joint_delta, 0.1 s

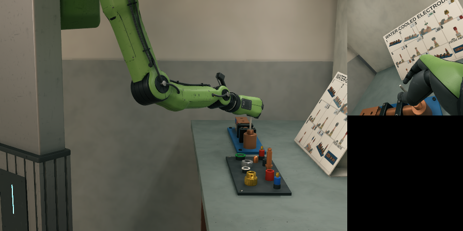R joints 3 19 80 -15 95, 601 -297 150, 77 47 -43, 52 -85 -2, 13, tips 15 27 124, 15 67 126, 7 44 68, -10 42 60. Torso joints 914. Base. Camera -1057 -1385 560, 74 64 -22, 66 -75 1

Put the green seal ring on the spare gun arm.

R498501503500497499t500499500i500500500m500499504r500499505 B500500500
